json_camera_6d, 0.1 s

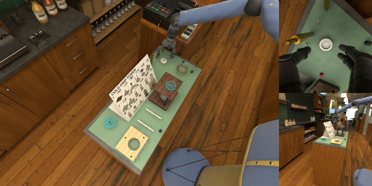R 230 -337 1303, -8 48 87, 99 10 3, 86, tips 0 -58 177, 15 51 178, -15 51 178. Base. Camera 1910, 8 -47 -88
{"arm": {"position": [0.230, -0.337, 1.303], "rotation": [0.073, -0.871, 0.486, 0.994, 0.100, 0.031], "gripper": 0.086, "thumb": [0.000, -0.058, 0.177], "index": [0.015, 0.051, 0.178], "middle": [-0.015, 0.051, 0.178]}, "base": [0.000, 0.000, 0.000]}

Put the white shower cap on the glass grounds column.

{"arm": {"position": [0.228, -0.327, 1.322], "rotation": [0.075, -0.875, 0.478, 0.994, 0.105, 0.037], "gripper": 0.082, "thumb": [0.000, -0.054, 0.177], "index": [0.015, 0.050, 0.178], "middle": [-0.015, 0.051, 0.178]}, "base": [0.000, 0.000, 0.000]}
